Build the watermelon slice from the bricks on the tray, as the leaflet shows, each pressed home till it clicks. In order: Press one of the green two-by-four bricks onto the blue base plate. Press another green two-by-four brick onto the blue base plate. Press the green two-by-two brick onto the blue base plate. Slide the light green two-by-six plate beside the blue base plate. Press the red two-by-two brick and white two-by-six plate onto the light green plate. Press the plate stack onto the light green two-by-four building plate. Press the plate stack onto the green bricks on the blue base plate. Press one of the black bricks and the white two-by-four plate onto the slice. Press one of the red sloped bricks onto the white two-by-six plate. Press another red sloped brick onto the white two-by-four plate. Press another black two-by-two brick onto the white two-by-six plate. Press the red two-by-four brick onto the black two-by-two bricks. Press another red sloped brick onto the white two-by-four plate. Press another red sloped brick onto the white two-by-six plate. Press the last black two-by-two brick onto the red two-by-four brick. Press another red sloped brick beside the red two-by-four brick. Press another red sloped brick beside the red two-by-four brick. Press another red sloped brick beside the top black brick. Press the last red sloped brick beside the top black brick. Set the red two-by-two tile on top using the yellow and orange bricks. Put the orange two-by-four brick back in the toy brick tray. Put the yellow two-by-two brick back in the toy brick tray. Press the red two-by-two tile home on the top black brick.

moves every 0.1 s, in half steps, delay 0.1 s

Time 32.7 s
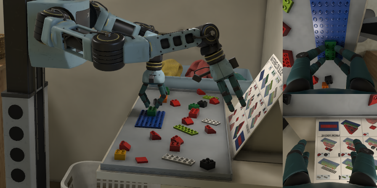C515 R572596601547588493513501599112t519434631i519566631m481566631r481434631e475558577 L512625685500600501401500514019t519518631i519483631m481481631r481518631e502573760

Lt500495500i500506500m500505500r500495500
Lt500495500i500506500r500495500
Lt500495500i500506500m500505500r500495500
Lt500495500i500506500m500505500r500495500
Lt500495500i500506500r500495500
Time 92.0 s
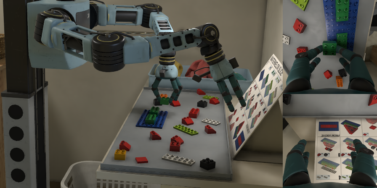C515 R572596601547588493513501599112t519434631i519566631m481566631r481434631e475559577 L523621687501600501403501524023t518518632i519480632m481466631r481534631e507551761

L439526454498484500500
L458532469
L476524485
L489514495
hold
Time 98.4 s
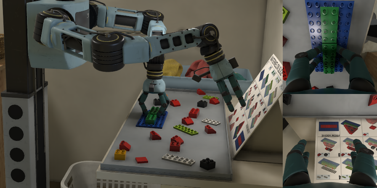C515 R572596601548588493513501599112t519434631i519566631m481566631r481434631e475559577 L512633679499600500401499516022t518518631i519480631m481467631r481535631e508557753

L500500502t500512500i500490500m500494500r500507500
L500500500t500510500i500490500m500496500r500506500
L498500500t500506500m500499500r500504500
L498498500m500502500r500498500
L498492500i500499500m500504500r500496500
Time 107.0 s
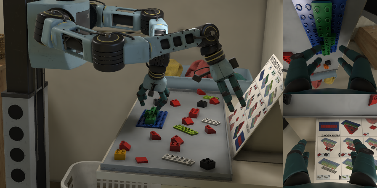C515 R572596601547588493513501599112t519434631i519566631m481566631r481434631e475559577 L511622677492587549403482516044t518530632i519470631m481470631r481530631e508553724

hold
hold
hold
L498504502
L498510502
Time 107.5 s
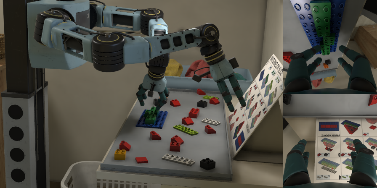C515 R572596601547588493513501599112t519434631i519566631m481566631r481434631e475559577 L511622677492586550403482516044t518530632i519470631m481470631r481530631e508553724

L498518502
L496524503
L494526503
L494526503
L496522503
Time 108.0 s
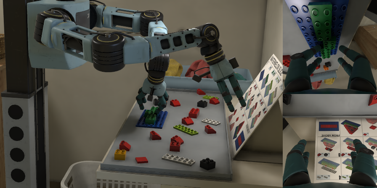C515 R572596601547588493513501599112t519434631i519566631m481566631r481434631e475559577 L510626677492586550403482516044t518530632i519470631m481470631r481530631e507555723

L497518504
hold
hold
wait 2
Lt500494500i500505500m500505500r500495500
hold
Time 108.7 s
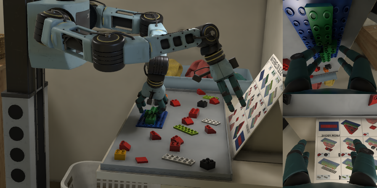C515 R572596601547588493513501599112t519434631i519566631m481566631r481434631e475559577 L510629678492586550403482516044t518530632i519470631m481470631r481530631e507557723

Lt500494500i500505500m500505500r500494500
Lt500494500i500506500m500505500r500494500
Lt500494500i500506500m500505500r500494500
Lt500494500i500506500m500505500r500494500
L498500502t500493500i500506500m500505500r500494500
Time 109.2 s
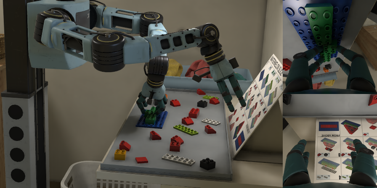C515 R572596601547588493513501599112t519434631i519566631m481566631r481434631e475559577 L510629678492586550403482516029t518522632i519477631m481477631r481523631e507557723

Lt500493499i500506500m500505500r500494500
Lt500497499i500507500m500505500r500494500
Li500507499m500505500r500494500
Li500502499m500505500r500494500
Lm500505500r500494500
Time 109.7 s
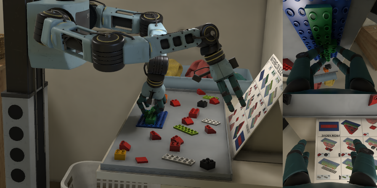C515 R572596601547588493513501599112t519434631i519566631m481566631r481434631e475559577 L510629677492586550403482516024t518520632i519481632m481484631r481514631e507557723

Lt500497499m500505500r500494500
Lm500505500r500494500
Lt500498499m500505500r500495500
L500500502501500504500m500505500
L502500502501500508500t500499500i500502500m500505500
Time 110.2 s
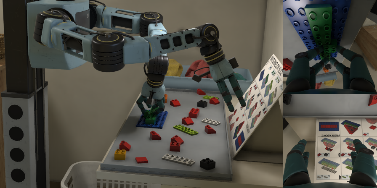C515 R572596601547588493513501599112t519434631i519566631m481566631r481434631e475559577 L510629678492586550403482516025t518520632i519479632m481490631r481506631e507557723

L502498502503500510500t500493498i500511497m500509496r500490496
L502498502503500510500t500481493i500527488m500523486r500475484
L503496504t500471486i500540476m500535473r500463471
L499496504t500473486i500537475m500536471r500463469
L496496503500500498500t500475486i500533477m500536471r500463469
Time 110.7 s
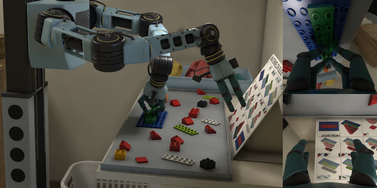C515 R572597601547588493513501599112t519434631i519566631m481566631r481434631e475559577 L511628677487585551404476515010t518515630i519489628m481495630r481502630e507557722

L494496503499500494500t500481489i500528480m500537470r500464469
L494496501499500490500t500482490i500520488
L494496503498502488500t500504504i500487511m500496504r500500499
hold
Lt500503504i500489510
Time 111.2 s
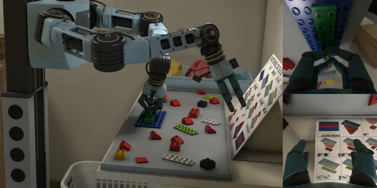C515 R572597601547588493513501599112t519434631i519566631m481566631r481434631e475559577 L510627677491586551403480515000t518508627i519504621m481503626r481507632e507556723

Lt500497501i500496505
L496500503t500496500i500501502
Lt500495500
Lt500495500i500501500
Lt500490495i500517491m500519490r500481490
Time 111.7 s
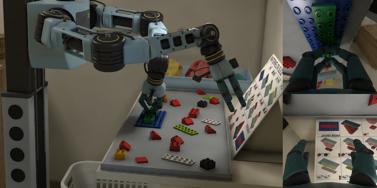C515 R572597601547588493513501599112t519434631i519566631m481566631r481434631e475559577 L510627677493586550403482516000t518508631i519493632m481494632r481507632e507555723

Lt500480488i500532478m500534477r500467478
Lt500475482i500541467m500541466r500460467
hold
Lt501482488m500540466r500465470
Lm500542463r500469473
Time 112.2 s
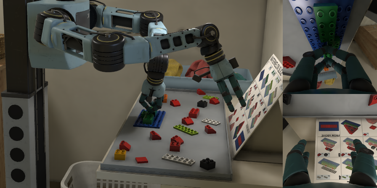C515 R572596601547588493513501599112t519434631i519566631m481566631r481434631e475559577 L510626678492586550403482516000t518499626i519494632m481492633r481498628e507555723

Lt501483490m500544463r500471476
L500496502m500543463r500472476
L498486502t500484491i500538468
L498480502m500542464
L498476502
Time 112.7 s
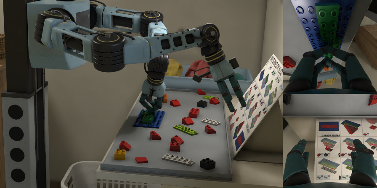C515 R572597601547588493513501599112t519434631i519566631m481566631r481434631e475559577 L510626678492586550403482516000t519497625i519495631m481493633r481496626e507555723

L498478502
L498480502
hold
hold
hold
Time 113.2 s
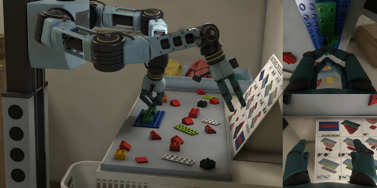C515 R572596601547588493513501599112t519434631i519566631m481566631r481434631e475559577 L510622678492586550403482516000t519497625i519495631m481493633r481496626e508553724

hold
L497498504496498499500t500486492i500538469m500541467r500473477
L495498505493498495500t500498498i500524482m500527480r500486489
L491498507487498492500t500519505i500496497m500498495r500514502
L487498508485498490500t500532506i500476500m500478498r500533505
L487496508485498492500i500474500m500477499r500534505
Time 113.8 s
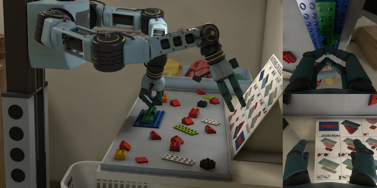C515 R572596601547588493513501599112t519434631i519566631m481566631r481434631e475559577 L510622678494588547402485516000t519500625i519495630m481492632r481497626e508552726

L489496506487498494500t500520503
Li500489500
Lr500505500
L498500502498500498500
Lt500501500
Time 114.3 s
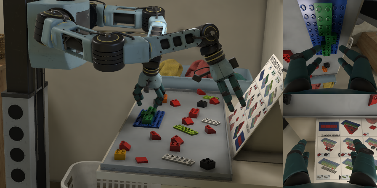C515 R572596601547588493513501599112t519434631i519566631m481566631r481434631e475559577 L508621679498592540402490516044t519530631i519470631m481470631r481530631e509551731

hold
hold
Li500499500m500499500
Lt500505501i500494501m500494501r500506501
Lt500516503i500483503m500483503r500517503
Lt500526502i500472502m500472502r500528502
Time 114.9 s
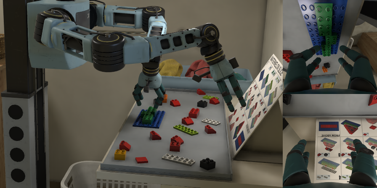C515 R572596601547588493513501599112t519434631i519566631m481566631r481434631e475559577 L508621679498592540402491516050t519533632i519467631m481467631r481533631e509551731

Lt500527499i500470499m500470499r500530499
Lt500521497i500478497
Lr500513497
hold
hold
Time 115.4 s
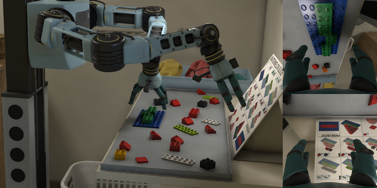C515 R572596601547588493513501599112t519434631i519566631m481566631r481434631e475559577 L508621679498592540402491516112t519565631i519436631m481436632r481565631e509551731

R488496504500494502500t500506500i500494500m500494500r500506500 L496496501494500501500t500495500i500506500m500505500r500494500
R474494505499488506500t500512500i500488500m500488500r500512500 L496494499486500500500t500488500i500513500m500511500r500488500
R457492508500478512500t500512500 L495492495474498499500t500488500m500511500r500488500
R443490510498468518500t500511500i500489500m500489500r500511500 L493490493466498500500t500489500i500512500m500511500r500489500e505492554
R437490510499464520500t500511500i500489500m500489500r500511500 L493488491460498501500t500489500i500512500m500510500r500489500
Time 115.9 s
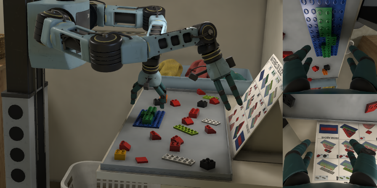C515 R568596602544590496505502600093t519446631i519555631m481555631r481445631e474558575 L507621678498595531402493516092t519554631i519446631m481445632r481555631e509551734

R433490509499462522500t500511500i500489500m500489500r500511500 L492488489458498500500t500489500i500512500m500510500r500488500
R433492511499460524500t500511500i500489500m500489500r500511500 L492488489456498500500t500489500i500512500m500510500r500489500
R433496515499460522500t500511500i500489500m500489500r500511500e484488486 L493488491456498502500t500489500i500512500m500510500r500489500
R432500521498458518500t500511500i500489500m500489500r500511500 L493490491456498502500t500489500i500512500m500510500r500489500
R433506527500458512500t500511500i500489500m500489500r500511500 L493494493456498502500t500490500i500505500m500511500r500488500
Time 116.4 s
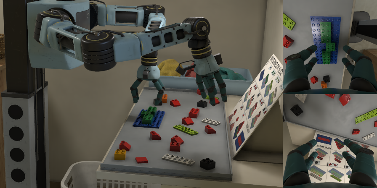C515 R554595604530595506477501597063t519462631i519541632m481541632r481459632e469557571 L506619675498600501401498517060t519538631i519462631m481458632r481540631e509551748

R434516533501456508500t500512500i500489500m500489500r500511500 L493500495456500504500t500495500i500505500m500510500r500495500
R437522539503456504500t500512500i500488500m500488500r500512500 L496504497456500506500t500497500i500504500m500505500r500495500
R439526542502456502500t500513499i500488499m500488499r500512499 L498510498456500506500i500501500m500501500r500499500
R439528544502456500500t500512499i500487499m500487499r500513499 L498514500457500508500t500494499i500507499m500506499r500492499
R437528545502454500500t500506500i500488500m500488500r500512500 L498514500457500508500t500499500i500501500m500502500r500498500
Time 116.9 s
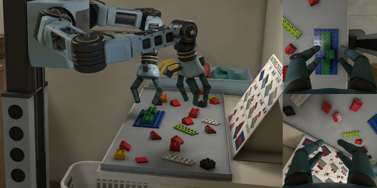C515 R542599611524596514448500586029t519480631i519525631m481525631r481475631e463558567 L505620673495595470401500516046t519531631i519469631m481467632r481532631e506555763

R438528547504454497500t500504500i500495500m500495500r500505500 L498514500459500507500
R438528547504454499500i500495500m500495500r500505500 L498512500464500505500t500502500
R440530546504454499500t500506499i500493498m500493498r500507498 L498510500472500504500
R440530546504456499500t500501500i500499500m500499500r500501500
R440532546504456497500i500499500m500499500r500501500
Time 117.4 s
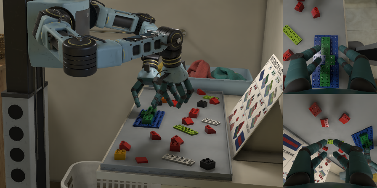C515 R529605621519596523423500564011t519487631i519514631m481514631r481486631e457560564 L505622672491584447401500517044t519530631i519470631m481470632r481529631e499562775

R439530544504456497500 L498500500496500501500
R439530544504454497500
R440530546504454499500t500499500
R442530548504456499500
R445532556502458498500e507510505
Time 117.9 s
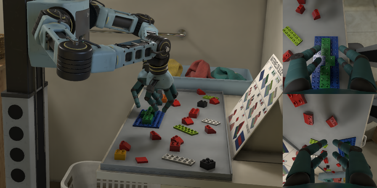C515 R517611631512595530407500536012t519486631i519514631m481514631r481486631e454563562 L505623672491583444401500517044t519530631i519470631m481470632r481530631e498563776

R450536563502462498500
R456540576502474498500
R463542586502486500500
R472538580
R479530567
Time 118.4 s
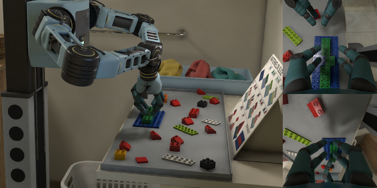C515 R507620645506594533401501517013t519485631i519514631m481514631r481486631e457567565 L505623672491583445401500517044t519530631i519470631m481470632r481530631e498563776

R487518542
R493508521
hold
hold
hold
hold
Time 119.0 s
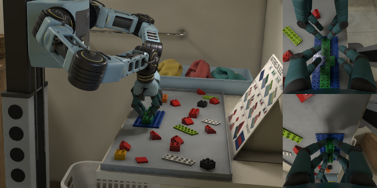C515 R506623652506594533401501516013t519485631i519514631m481514631r481486631e461570569 L505623672491583445401500517044t519530631i519470631m481470632r481530631e498563776

hold
R498500502
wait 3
R500504500 L498502500
R500510502 L496504501
R500518502 L496508501
R498522502 L496510501
R498522500 L498516500
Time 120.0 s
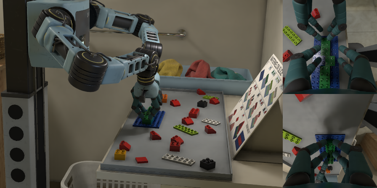C515 R506625653506594533401501516013t519485631i519514631m481514631r481486631e462571570 L505624672491583444401500517044t519530631i519470631m481470632r481530631e498564776

R498520500 L498518500
R500518500 L498520500
R500514500 L498520500
R498512500 L498518502
R498510500 L498518502
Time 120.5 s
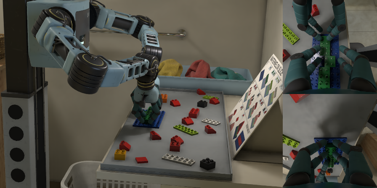C515 R506629653506594533401501516013t519485631i519514631m481514631r481486631e461573570 L505628672490583445401500517044t519530631i519470631m481470632r481530631e498566776

R498510500 L498516500
R498510498 L498514500
R500514498m500501501 L498512500
R500514498 L500508500
R500514498498500500500m500502502
